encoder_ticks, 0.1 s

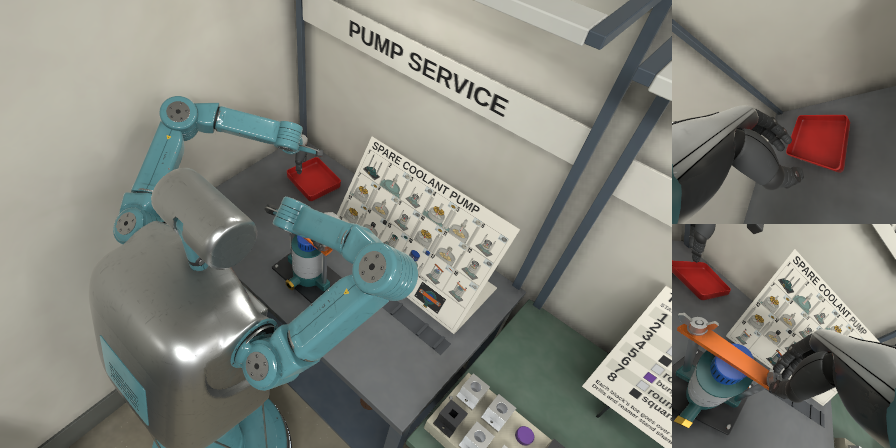R joints 150 24 -106 128 -89 78 -72, 423 -63 210, 0 0 -100, 100 -10 0, 10, tips 15 35 125, 24 61 126, 7 59 126. L joints 133 32 -120 93 77 -80 99, 622 242 154, 0 0 -100, -76 -65 0, 38, tips 15 -20 124, 23 -74 125, 6 -73 125. Torso joints 202. Base. Camera -157 -635 1240, 48 44 -76, 70 -71 3
3754,2319,844,3509,1035,2940,1226,10,15,35,125,24,61,126,7,59,126,3563,2417,678,3105,2928,1135,3174,38,15,-20,124,23,-74,125,6,-73,125,202,0,0,2048

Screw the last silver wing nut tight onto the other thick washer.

3756,2314,844,3507,1039,2945,1237,0,18,58,114,21,46,121,6,46,119,3563,2418,678,3106,2928,1135,3175,39,15,-20,124,24,-74,125,6,-73,125,202,0,0,2048
